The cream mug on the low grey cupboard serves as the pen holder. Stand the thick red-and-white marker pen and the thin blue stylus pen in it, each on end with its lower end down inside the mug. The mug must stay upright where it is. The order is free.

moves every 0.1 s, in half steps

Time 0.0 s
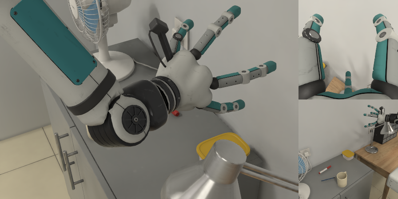C537 R531600412568507573564542436158t500410647i585472647m553573647r447573647l415472647e423519380

R498498499
Ri502499499l498499499
Ri510497495l490497495
Ri519494490l481494490
Ri518494489l482494489
Ri517495487l483495487
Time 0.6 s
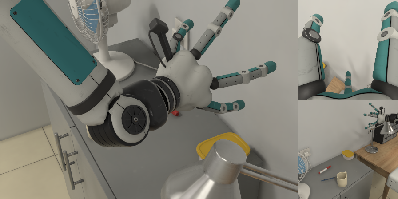C537 R531600412568507573564542436158t500410647i604466637m553573647r447573647l396466637e423519380

hold
Ri509497492l491497492
hold
Ri504498496l496498496
R497502505499500502500t500504500m498497500r502497500
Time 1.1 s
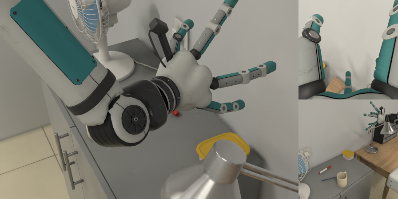C537 R531601412568507573564542436158t500410647i612463630m553572647r447572647l388463630e423519380

R495506512496498507500t500507500m496494500r504494500
R491510523493496512500t500510500m494492500r506492500
R488514534490496517500t500510500m494492500r506492500
R483522548485494522500t500508500m494492500r506492500
R483528560482492527500t500506500m494492500r506492500
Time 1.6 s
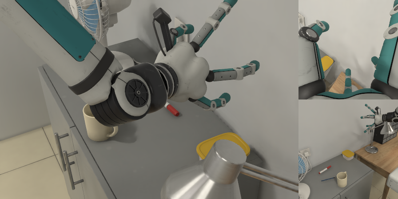C537 R528606421563524574560546434133t500425647i612463629m544560647r456560647l388463629e420517383

R482532567483492529500t500505500m494491500r506491500
R479536571483494531500t500506500m494491500r506491500
R478538574481494532500t500507500m494491500r506491500
R474540577481494532500t500507500m497497500r503497500
R473544579481494532500t500508500m497497500r503497500
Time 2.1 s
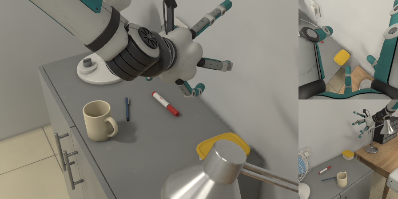C537 R522617441547552571550551430109t500435647i612463629m536549647r464549647l388463629e417516389

R470548582479496532500t500508500m498498500r502498500
R470548582480498528500t500501500i499501501m497495500r503495500l501501501
R465548581482498525500t500513499i496502504m490486498r510486498l504502504
R463550580482498525500t500499500i501500499m500500499r500500499l499500499
R462550578481500523500t500500499m502504500r498504500
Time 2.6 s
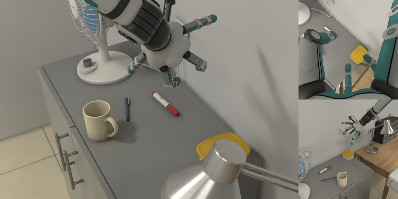C537 R514632464530574560539548421092t500443647i611464631m531542646r469542646l389464631e421519399

R462550578483500523500t500496500
R460550578485502520500
R460550578486502518500m501501500r499501500
R458548577486502518500
R458548577486502518500
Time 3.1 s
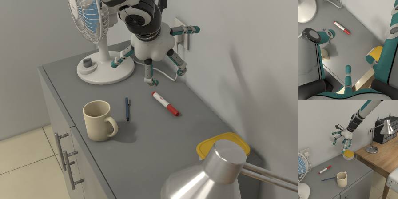C537 R503646485516586548530542414100t500441647i613463629m534547647r466547647l387463629e427524412

R457548575486504516500
R455550576486504516500
R454550576486504516500
R455552576485506514500
R455552574485508512500
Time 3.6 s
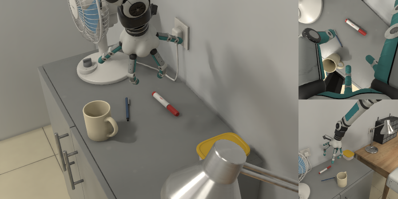C537 R491661505505594534520533408100t500441647i613463629m534547647r466547647l387463629e431534428

R454552572484508510500
R452552570484508510500
R452556568486508508500
R453560568487510505500
R458560560488508503500
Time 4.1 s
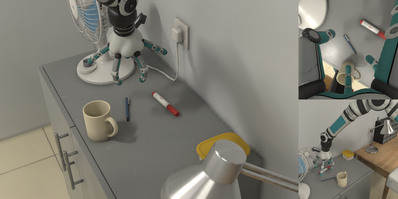C537 R478677524500598520511520403100t500441647i613463629m534547647r466547647l387463629e431549446

R462560551490506503500
R468554537494504502500
R477546524496502501500
R488528511
hold
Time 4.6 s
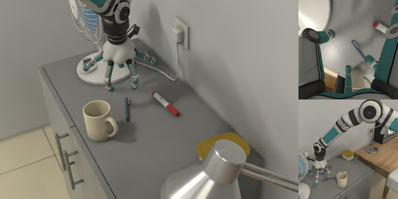C537 R473689532499599515508515401100t500441647i613463629m534547647r466547647l387463629e430562455

R499500498
hold
hold
hold
R499496496
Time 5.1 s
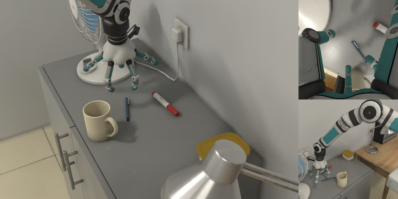C537 R473689532499599515508515401100t500441647i613463629m534547647r466547647l387463629e430562455

R498494494
hold
hold
R499500498
R501512502t500504500m498497500r502497500
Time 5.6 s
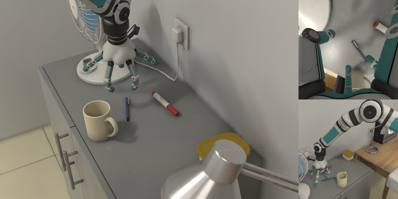C537 R473689532499599515508515402100t500441647i613463629m534547647r466547647l387463629e430562455

R502528506t500507500m496494500r504494500
R504542507t500510500m494491500r506492500
R504548507t500511500m493491500r507491500
R503544503t500511496m493491495r507490495
R501532502t500511492m493491491r507490491
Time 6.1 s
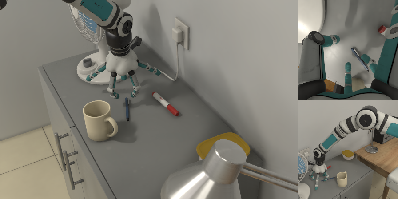C537 R474700534499599515508515401068t500458644i613463629m525534644r475534644l387463629e432571458

R500514500t500511489m494491489r506491489
Rt500509490m497496494r503496494
Rt500503495m497496494r503496494
Rt500500499m498497497
hold
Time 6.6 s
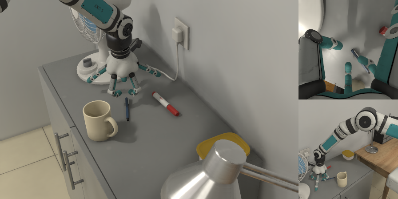C537 R474702534499599515508515401049t500467634i613463629m519526633r481526633l387463629e433573459

Rt500501498
Rt500502499m501500500
R499506498t500501501i498501502m499498498r502498499l502501502
R501520498t500500501i500500501m500500499r500500501l500500501
R501530498t500501500m499499500r500499500
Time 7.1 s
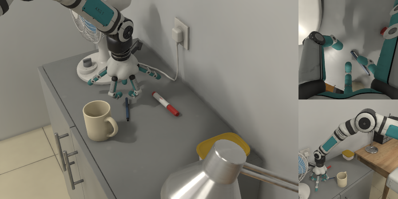C537 R474705534499599515508515401046t500468634i613463629m518525632r482525632l387463629e433575459

R500530500t500503498i497501502m498498499r501498499l503501502
R498524499i499500500m498498501r502497500l501500500
R498514499t500505499m497496500r504495500l498499498
R499508496t500508500m495494501r505493501
Rt500509500m494492500r506492500
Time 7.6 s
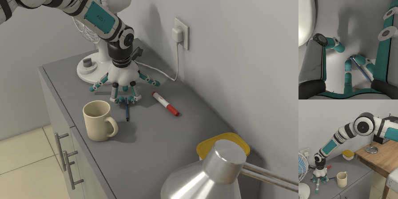C537 R474710535499599515508515402035t500474632i608465633m515521633r486520633l389464631e434580460

Rt500510500m493491500r507491500
Rt500510500m497496500r501499500l499500499
Rt500498499m499500498r502500498
Rt500497498i502499498m498500497r503500497l502501502
Rt500499497i499500501m497498496r504497496l505502504
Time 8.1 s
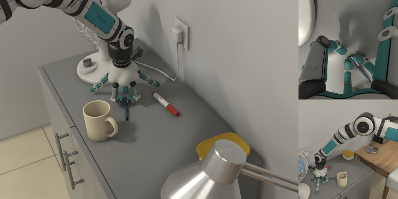C537 R474710534499599515508515402023t500481631i608465634m513515632r487515633l390464632e434580460

Ri496501503l507502506
Rt500503498i495502504m495497497r505497497l507502505
Rt500502500i495502504l504501503
Rt500501500i494502504l503501502
Ri496501503
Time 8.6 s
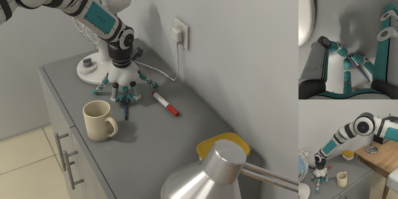C537 R474710534499599515508515402019t500484629i601467639m513513631r487512631l401468640e434580460

hold
Ri498501501l498499499
Ri500501500
Ri500500499
Ri498501501
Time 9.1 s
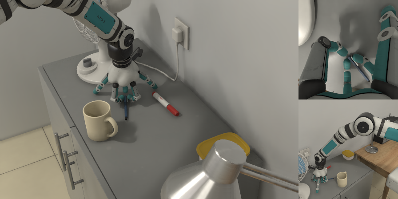C537 R474710534499599515508515402018t500484629i598468641m513513631r487512631l401468640e434580460

R499494498i496501502
R499488498i494502503l501500500
R499480496
R499470496i495501502l502501501
R498458494502500501500i496501502l504502503
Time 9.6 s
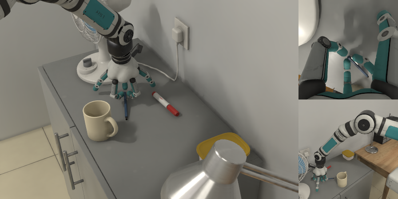C537 R474706534499599516508516402018t500484629i591470644m512512631r488512631l402468641e433577460

R499448488503498503500t500501500m495498498r505498498l505502503
R498444484506494507500l503501502
R495448483508490508500l501500500
R496464486508492506500l501500500
R498482492
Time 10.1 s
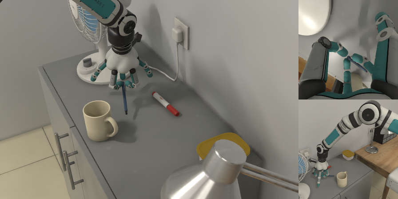C537 R473694531493598521512522403016t500485629i589471645m512511631r488511631l407470643e434566455

Rl502501501
Rl503501501
hold
Rl503501501
hold
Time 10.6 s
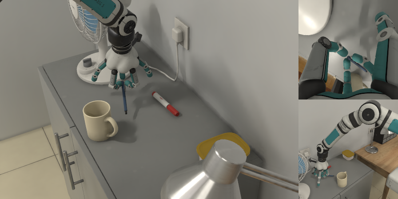C537 R473694531493598521512522403016t500485629i589471645m512511631r488511631l411471645e434565455

hold
hold
hold
hold
hold
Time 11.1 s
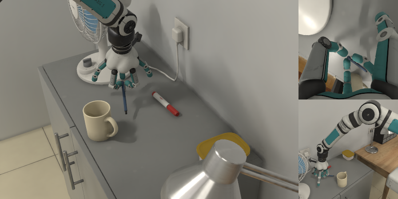C537 R473694531493598521512522403016t500485629i589471645m512511631r488511631l411471645e434565455

hold
hold
hold
hold
hold
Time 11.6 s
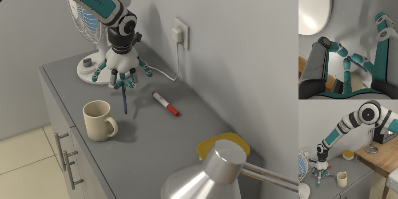C537 R473694531493598521512522403016t500485629i589471645m512511631r488511631l411471645e434565455

hold
hold
hold
hold
hold
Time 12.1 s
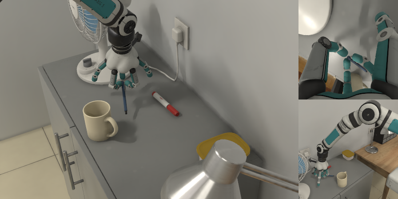C537 R473694531493598521512522403016t500485629i589471645m512511631r488511631l411471645e434565455

hold
hold
hold
hold
hold
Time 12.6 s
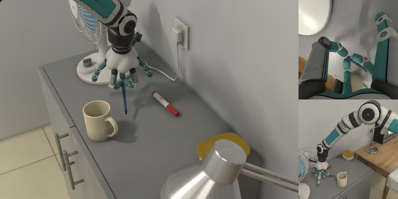C537 R473694531493598521512522403016t500485629i589471645m512511631r488511631l411471645e434565455

hold
hold
hold
hold
hold
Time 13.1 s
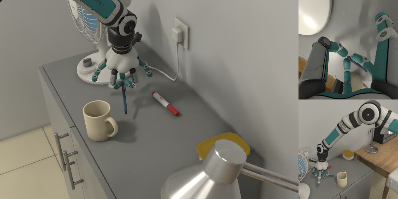C537 R473694531493598521512522403016t500485629i589471645m512511631r488511631l411471645e434565455

hold
hold
hold
hold
R495472487505498503500
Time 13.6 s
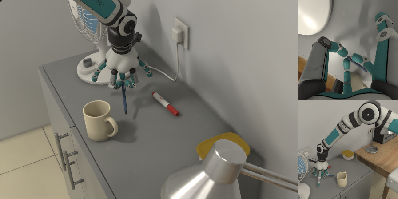C537 R473694531493598521512522403016t500485629i589471645m512511631r488511631l411471645e434565455

R489444474510494506500
R486422462519488510500
R483418457528486511500
R483416459532486512500
R480418464534486510500
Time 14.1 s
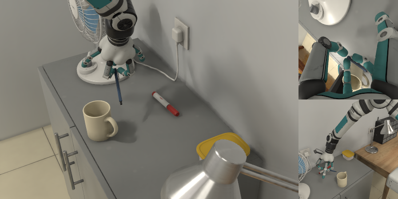C537 R469673522482590540520544412016t500485629i589471645m512511631r488511631l411471645e433547443

R475424467535486509500
R469432469536486511500
R465444468534486512500
R462454466534486510500
R460466465535486507500
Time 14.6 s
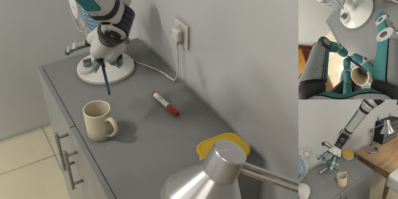C537 R460658515469571563525570433016t500485629i589471645m512511631r488511631l411471645e431536430

R461480461533488506500
R466498457526492504500
R471508460519496501500
R483508473510498499500
hold
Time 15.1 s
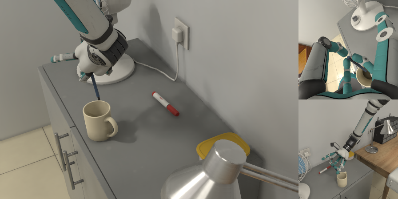C537 R453657507465558573526581448016t500485629i589471645m512511631r488511631l411471645e433534426

hold
hold
hold
hold
R497500497
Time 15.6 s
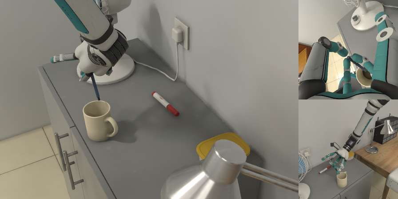C537 R453658507464558573527581448016t500485629i589471645m512511631r488511631l411471645e433535426

hold
hold
hold
hold
hold
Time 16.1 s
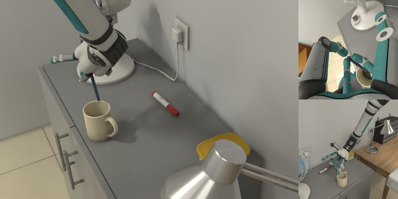C537 R452658507464559573527581448016t500485629i589471645m512511631r488511631l411471645e433535426

hold
hold
hold
hold
hold
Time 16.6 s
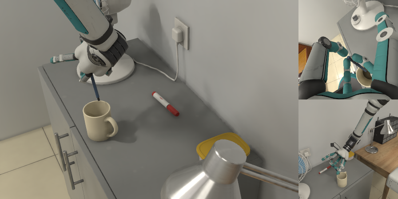C537 R452658507464559573527581448016t500485629i589471645m512511631r488511631l411471645e433535426

hold
hold
hold
hold
hold
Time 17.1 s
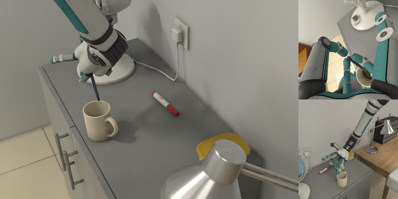C537 R452658507464559573527581448016t500485629i589471645m512511631r488511631l411471645e433535426

hold
hold
hold
hold
hold
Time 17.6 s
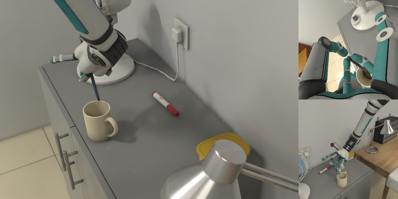C537 R452658507464559573527581448016t500485629i589471645m512511631r488511631l411471645e433535426

hold
hold
hold
hold
hold
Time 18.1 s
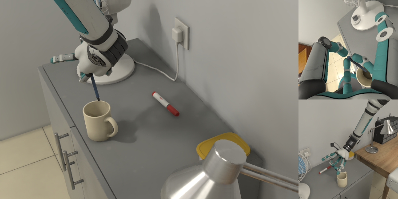C537 R452658507464559573527581448016t500485629i589471645m512511631r488511631l411471645e433535426

hold
hold
hold
hold
hold
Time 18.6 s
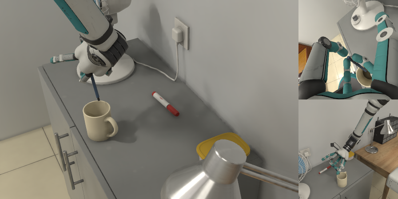C537 R452658507464559573527581448016t500485629i589471645m512511631r488511631l411471645e433535426

hold
hold
hold
hold
R500512494
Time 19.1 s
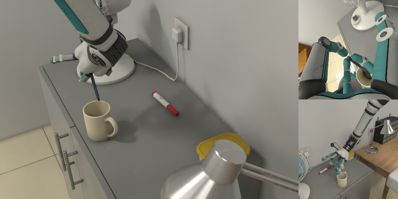C537 R452658507464559573527581448016t500485629i589471645m512511631r488511631l411471645e433535426

R501526489501500502500
R505540486
R506548484
R506552484
R504550484
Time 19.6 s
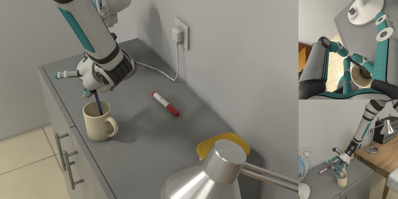C537 R454669504464558573526581448016t500485629i589471645m512511631r488511631l411471645e440542429

R505544486
R503534489
R502522491
R500514494m496499499
Rt500498501i506498497m497501500r503501499l494498497
